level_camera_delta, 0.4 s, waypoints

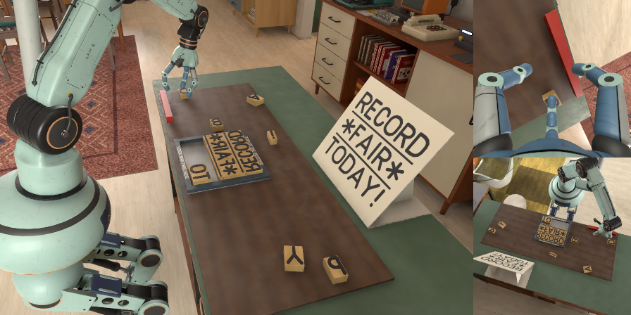R -200 546 1146, -25 96 -11, -78 -13 61, 72, tips 0 -44 146, 38 22 146, -38 22 146. Base. Camera 1435, 0 60 80, 100 0 0

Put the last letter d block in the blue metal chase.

R479518586498512507501t500500500i500500500m500500500 B500500500
